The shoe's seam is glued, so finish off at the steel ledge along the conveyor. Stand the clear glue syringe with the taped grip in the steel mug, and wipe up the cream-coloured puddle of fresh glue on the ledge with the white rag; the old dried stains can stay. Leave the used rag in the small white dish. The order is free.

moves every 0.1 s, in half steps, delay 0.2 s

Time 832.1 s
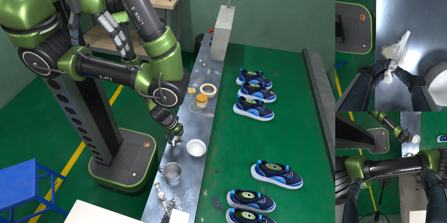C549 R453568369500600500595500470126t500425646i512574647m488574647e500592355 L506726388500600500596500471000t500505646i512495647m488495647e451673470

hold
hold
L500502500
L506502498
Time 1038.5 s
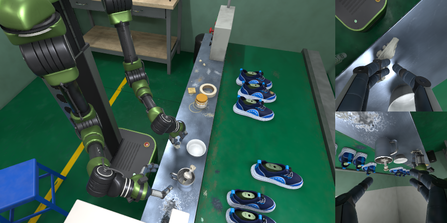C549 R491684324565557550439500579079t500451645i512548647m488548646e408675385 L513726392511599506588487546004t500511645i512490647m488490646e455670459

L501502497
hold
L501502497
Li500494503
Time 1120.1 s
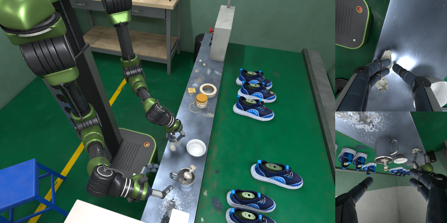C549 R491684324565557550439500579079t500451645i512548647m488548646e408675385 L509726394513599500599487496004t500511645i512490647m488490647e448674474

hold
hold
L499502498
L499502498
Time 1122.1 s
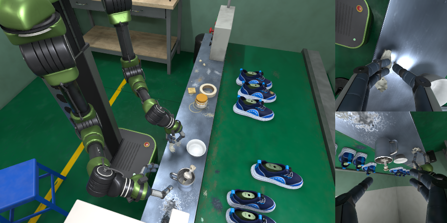C549 R491684324565557550439500579079t500451645i512548647m488548646e408675385 L508726392512599499599488496004t500511645i512490647m488490647e449674472

hold
L503500501
hold
hold
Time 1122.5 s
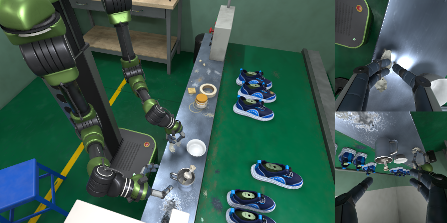C549 R491684324565557550439500579079t500451645i512548647m488548646e408675385 L509726392512599499599488496004t500511645i512490647m488490647e449674472

hold
L501500502
L503502501
L503500501
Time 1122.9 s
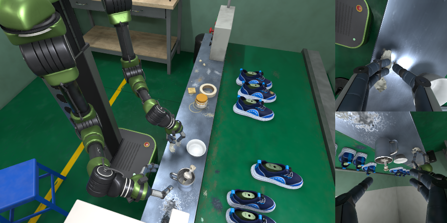C549 R491684324565557550439500579079t500451645i512548647m488548646e408675385 L509726392512599499599488496004t500511645i512490647m488489647e449674472

hold
hold
L501500502
hold
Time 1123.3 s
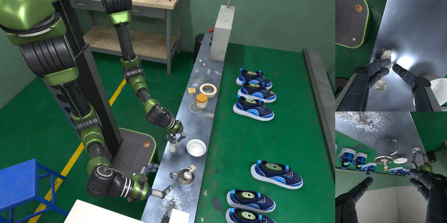C549 R491684324565557550439500579079t500451645i512548647m488548646e408675385 L509726392512599499599488496004t500511645i512490647m488489647e449674472

L503502501m500500501
L503500501
hold
L502500503
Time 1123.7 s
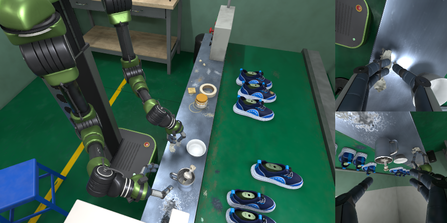C549 R491684324565557550439500579079t500451645i512548647m488548646e408675385 L510726392512599499599488496004t500511645i512490647m488490647e449674472

Lm500500499
hold
L502500503500500500500
hold
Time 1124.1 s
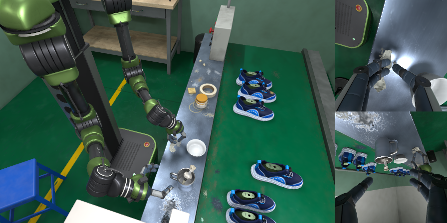C549 R491684323565557550439500579079t500451645i512548647m488548646e408675385 L510726392512599499599488496004t500511645i512490647m488490646e450674472

L502500503
hold
hold
L501502504
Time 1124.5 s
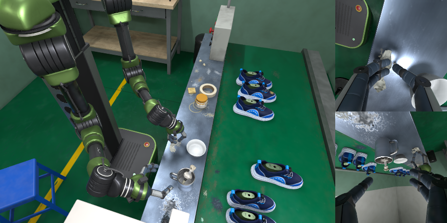C549 R491684324565557550439500579079t500451645i512548647m488548646e408675385 L510726392512599499599488496004t500511645i512490647m488490646e450674472

hold
L501500504
L501500504m500500501
L501500504
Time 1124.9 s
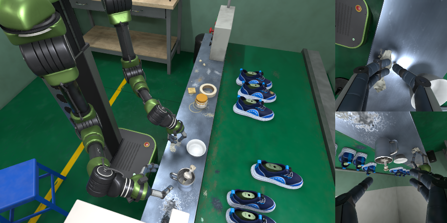C549 R491684324565557550439500579079t500451645i512548647m488548646e408675385 L511726392512599499599488496004t500511645i512490646m488490646e450674472

L501500504
L499502506
L499502506
hold
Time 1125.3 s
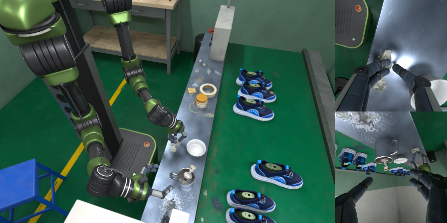C549 R491684324565557550439500579079t500451645i512548647m488548646e408675385 L511726393512599499599488496004t500511645i512490647m488491647e450674472

L499500506
hold
L499502506i500499500m500498501
L499502506
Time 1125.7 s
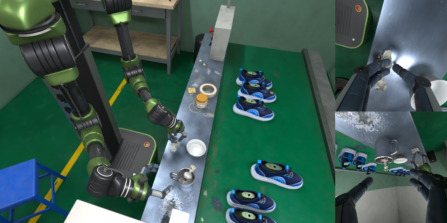C549 R491684323565557550439500579079t500451645i512548647m488548646e408675385 L511726393512599499599488496003t500511645i512490646m488491646e449674472

hold
L499502506
L499500506
L497502507m500497501
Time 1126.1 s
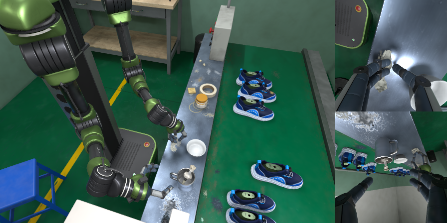C549 R491684323565557550439500579079t500451645i512548647m488548646e408675385 L511726393512599499599488496003t500511645i512490646m488491646e449674473

Li500499501
hold
L496500505
hold
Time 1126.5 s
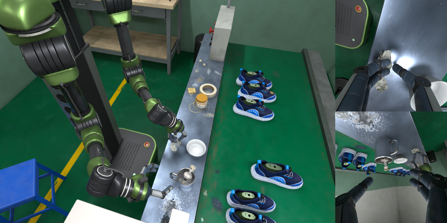C549 R491684324565557550439500579079t500451645i512548647m488548646e408675385 L511726394512599499599488496003t500511645i512490646m488491646e449674473

L496502505m500497501
hold
Lm500497501
L495502503m500496501
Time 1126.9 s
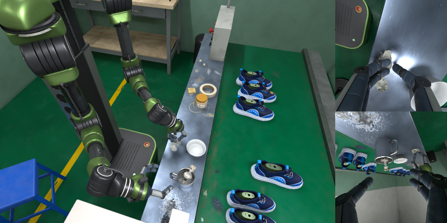C549 R491684324565557550439500579079t500451645i512548647m488548646e408675385 L510726394512599499599488496003t500511645i512491647m488491646e449674473

hold
L495500503
Li500497501
L497502502
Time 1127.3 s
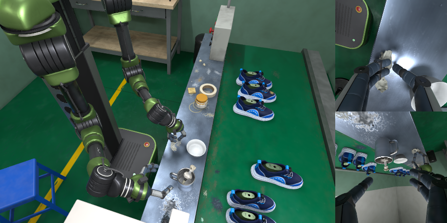C549 R491684324565557550439500579079t500451645i512548647m488548646e408675385 L510726394512599499599488496003t500511645i512491646m488490646e449674473

L497502502
Li500497501m500497502
hold
hold
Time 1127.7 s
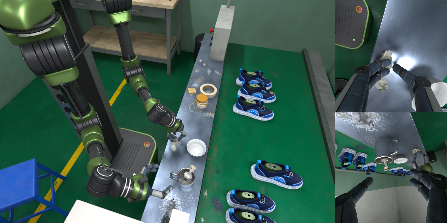C549 R491684324565557550439500579079t500451645i512548647m488548646e408675385 L510726394512599499599488496003t500511645i512491646m488490646e449674474

L498494501
L498488501i500497501
L498480501i500497501
L498474501t500504500i500496500m500493500
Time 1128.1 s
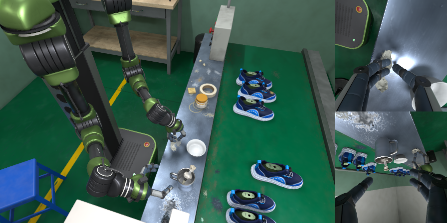C549 R491684324565557550439500579079t500451645i512548647m488548646e408675385 L510726394512599499599488496004t500511645i512489647m488490647e449674474

L498474501499504503500t500508500i500494499m500493499
L497478499499508506500t500504500i500498499m500499499
L496486498500510507500t500509500i500492500m500493499
L495490496501512509500t500512500i500488500m500489499
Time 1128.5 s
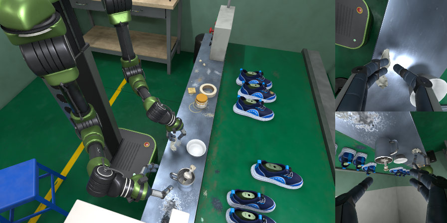C549 R491684324565557550439500579079t500451645i512548647m488548646e408675385 L510722394512599499599488495015t500516645i512485647m488483647e449674474

L493494497501512509500m500489500
L492494496501512509500
L489498495501512509500
L489498495501514509500
